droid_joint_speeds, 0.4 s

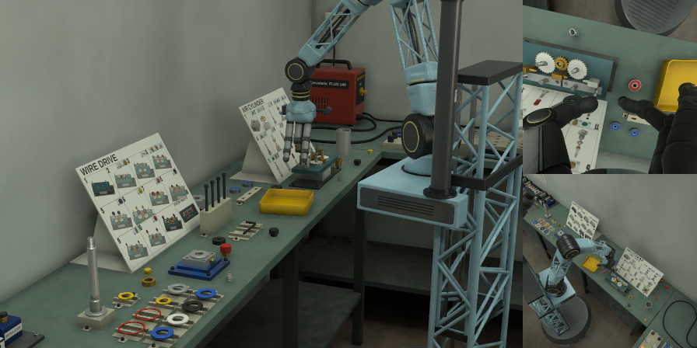R joints 36 17 33 126 -20 41 -100, 551 -77 138, 1 -7 -100, -36 93 -7, 36, tips 0 -31 157, 30 116 164, 0 28 160, -30 116 164. Torso joints 479. Base. Camera -812 2098 809, 55 -78 -28, -82 -57 -1

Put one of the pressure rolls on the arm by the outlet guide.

[-0.21, -0.13, 0.32, 0.01, 0.10, 0.20, -0.32, 0.70, 0.000, 0.001, 0.000, 0.000, 0.005, -0.003, 0.000, 0.000, 0.000, 0.000, 0.007, -0.005, 0.000, 0.000, 0.000, 0.000]
